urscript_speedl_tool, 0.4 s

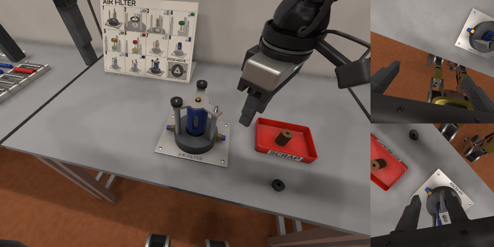R 133 222 214, -1 100 0, -73 0 -69, 42. L -204 114 233, 0 100 0, 100 0 -9, 110. Base. Head 5 50. Camera 427, 0 77 64, 100 0 0

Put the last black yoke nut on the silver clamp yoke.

speedl(in_tool([0.056, -0.018, 0.021, 0.00, 0.00, -0.65]), a=5) # right
rq_move(158) # right
speedl(in_tool([0.000, 0.000, 0.000, 0.00, 0.00, 0.00]), a=5) # left
rq_move(0) # left
set_base([0.000, 0.000, 0.000])
set_head([0.00, 0.00])
